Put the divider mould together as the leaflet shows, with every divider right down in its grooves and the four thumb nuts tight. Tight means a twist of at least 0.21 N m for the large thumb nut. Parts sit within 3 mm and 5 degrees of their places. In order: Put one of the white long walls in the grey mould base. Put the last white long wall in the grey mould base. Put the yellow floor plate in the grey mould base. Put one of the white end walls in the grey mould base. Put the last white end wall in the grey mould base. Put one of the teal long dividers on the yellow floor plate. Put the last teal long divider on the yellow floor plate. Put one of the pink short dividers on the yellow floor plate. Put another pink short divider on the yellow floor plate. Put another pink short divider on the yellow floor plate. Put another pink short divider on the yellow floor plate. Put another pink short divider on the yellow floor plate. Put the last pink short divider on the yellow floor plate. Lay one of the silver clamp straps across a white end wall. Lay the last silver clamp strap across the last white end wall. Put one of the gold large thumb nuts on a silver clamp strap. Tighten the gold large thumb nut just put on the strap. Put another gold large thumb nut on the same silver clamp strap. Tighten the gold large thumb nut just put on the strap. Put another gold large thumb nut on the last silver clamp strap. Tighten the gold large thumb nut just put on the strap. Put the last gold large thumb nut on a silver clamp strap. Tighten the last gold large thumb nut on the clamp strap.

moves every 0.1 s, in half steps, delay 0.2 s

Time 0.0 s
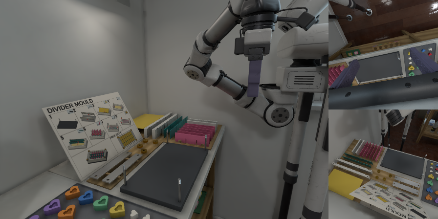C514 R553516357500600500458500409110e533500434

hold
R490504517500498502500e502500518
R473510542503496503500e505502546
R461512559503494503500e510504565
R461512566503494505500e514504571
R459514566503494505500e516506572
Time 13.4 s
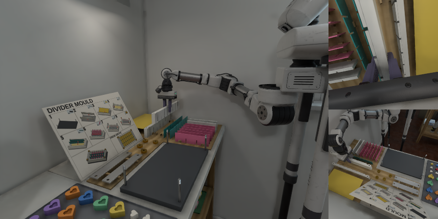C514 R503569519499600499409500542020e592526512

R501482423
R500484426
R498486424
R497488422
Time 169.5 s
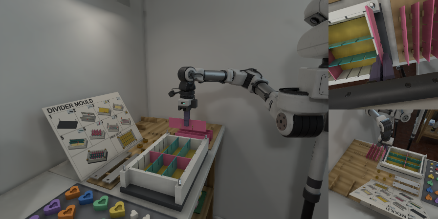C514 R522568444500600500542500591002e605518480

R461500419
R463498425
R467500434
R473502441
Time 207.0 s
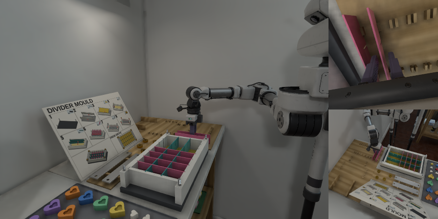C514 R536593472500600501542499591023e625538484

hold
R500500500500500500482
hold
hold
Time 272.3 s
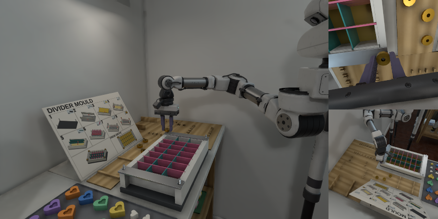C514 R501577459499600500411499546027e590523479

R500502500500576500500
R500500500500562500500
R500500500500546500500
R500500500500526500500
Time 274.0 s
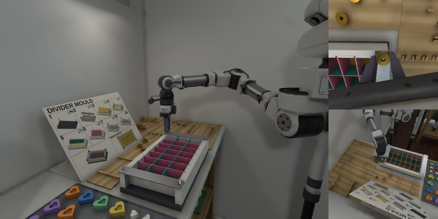C514 R501577459499600501536500593027e590516477

R500502498498604500500e500498500
R500500498500604500500e500500500
R500500498500602500500e499510502
R500500498498602500500
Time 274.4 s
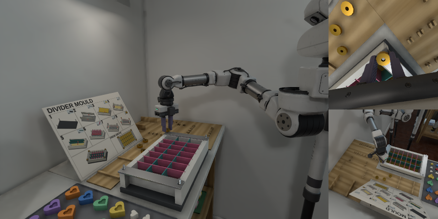C514 R502577460500600501590500544027e590517478

R500500498498602500500e500500500
R498500500500592500500e499510504
R498500500500578500500
R498500500500560500500
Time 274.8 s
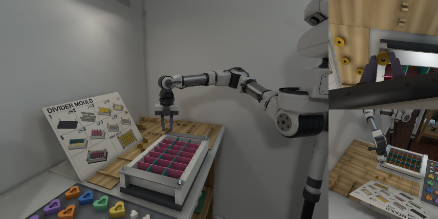C514 R502577459500600500596500473027e590518478

R498500500500542500514
R498500500500522500509
hold
hold
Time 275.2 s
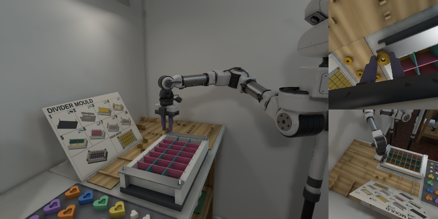C514 R502577459501600500579500439027e590516477

hold
hold
hold
hold
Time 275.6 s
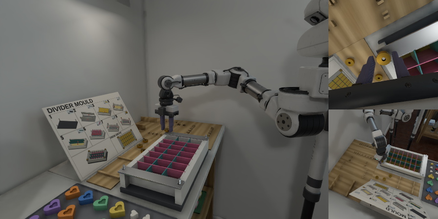C514 R502577459501600500579500438036e590516477

R500500500500480500500
R502502500500456500500
R502502500500426500505
R500500500500406500500
R500498500500396500500
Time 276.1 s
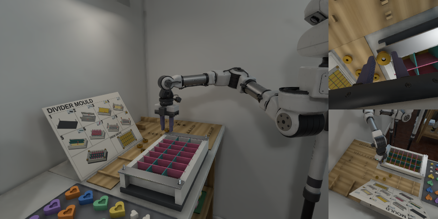C514 R502577459501600500589500455036e590518478

R500500500500392500500e498532509
R500500500500392500505
R500502500500392500497
R500500500500390500500
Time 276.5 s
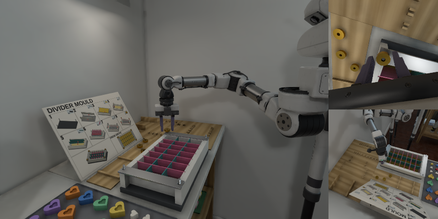C514 R502577460500600500596500528041e590524480

R500500500500390500500
R500500500500392500500
R500500500500392500500
R502500500500392500500
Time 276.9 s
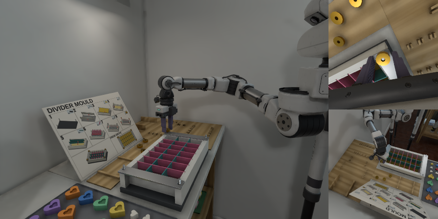C514 R502577460500600500549500587038e589528481

R502500500500390500500
R500500500500390500500
R500500500500392500500
R498500500500392500500
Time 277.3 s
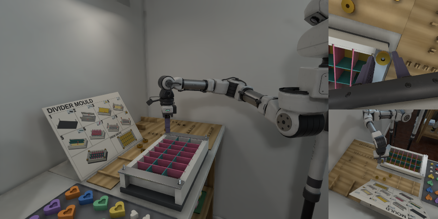C514 R502577459500600500464500593038e589531481

R498500500500392500500
R498500500500392500500
R500500500500392500500e502496500
R500500500500390500500e504490499
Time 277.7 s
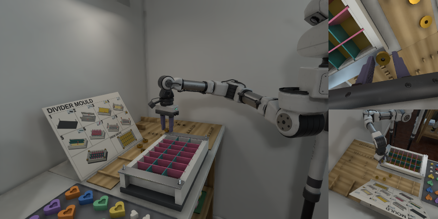C514 R501577459500600500414500551038e588534481

R500500500500390500500
R500500500500392500500
R498502500500392500500
R500500500500392500500
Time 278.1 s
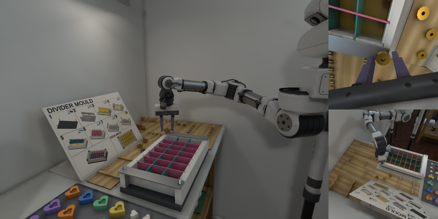C514 R502577459500600499403499476038e588534481

R500500500500390500500e504486499
R500500500500392500500
R502500500500396500500
R500500500500414500500
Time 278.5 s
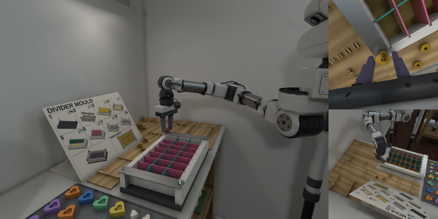C514 R502577459500600499448499415038e588533481

R500500500500438500500
R500500500500466500500
hold
R500500500
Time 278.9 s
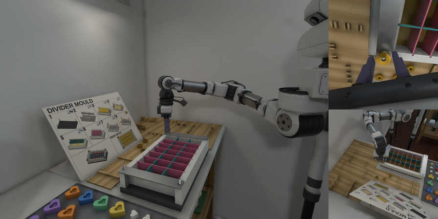C514 R502577459500600499500499400038e588535481

R500500500500502500494
hold
hold
hold
hold
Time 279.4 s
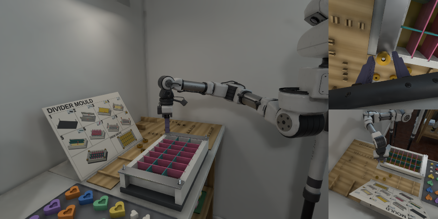C514 R502577459500600499502499400038e588535481

R500500500500500500494
hold
R500500500500500500494
hold
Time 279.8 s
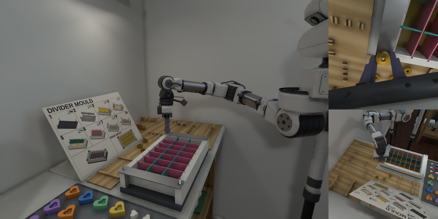C514 R502577459500600499502499400028e588535481

hold
R500500500500502500500
R500500500500520500500
R500500500500544500500
R500500500500572500500
R502500500500592500500
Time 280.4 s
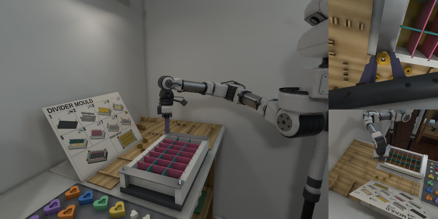C514 R502577459500600499492499400028e588534481

R502500500500604500500
R500498500500608500500
R500498500500608500504
R500498500500608500500
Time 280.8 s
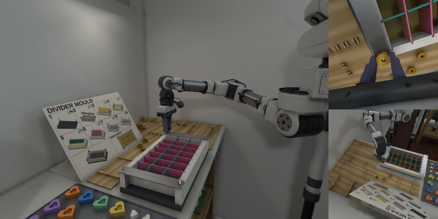C514 R502577459500600499433499426027e589531481

R500500500500608500500
R500500500500608500500
R500500500500608500500
R500500500500608500500
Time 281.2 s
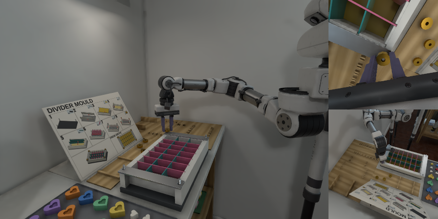C514 R502577459499600500400499503027e589528480

R500500500500608500500
R500500500498610500500e502470493
R500500500498610500500
R500500500500608500500
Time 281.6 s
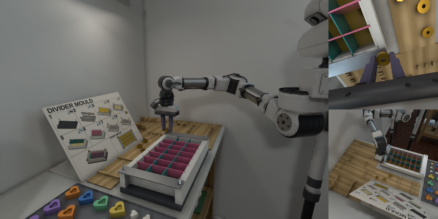C514 R501577459499600500424499565027e590523479

R500500500500608500500
R502500501500608500500
R502500500500608500500e500500500
R502502500498608500500
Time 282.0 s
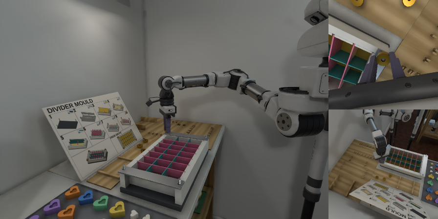C514 R501578459499600500491499600027e590517478

R500502500498608500500e500496498
R500500500500608498500e498506500
R500500500500608498500e499510502
R500500500498608500500
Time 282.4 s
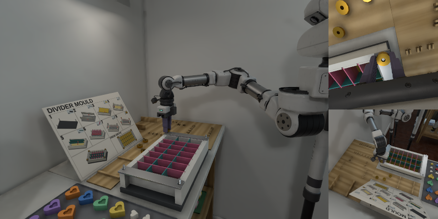C514 R502578460499600501563500578027e590517478

R502500500500608500500e500502502
R502500500500610500500e500506502
R502500500500610500500
R502500500500608500500e500504500
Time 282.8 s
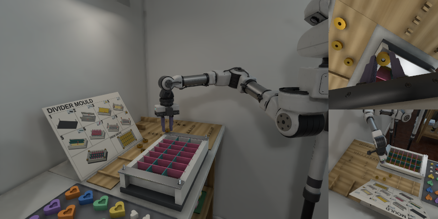C514 R502578460500600501599500512027e590518478

R502500500500606500500
R502500500498602500500e502496500
R502500500498586500500
R500500500500562500514
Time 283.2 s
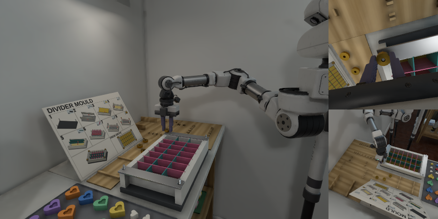C514 R502578459500600501580500440027e591517478

R500500500500534500511
hold
hold
R500498500
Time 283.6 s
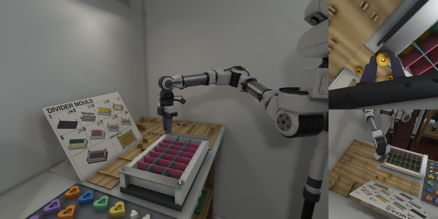C514 R502578459500600500552500414037e591515477

hold
hold
hold
hold
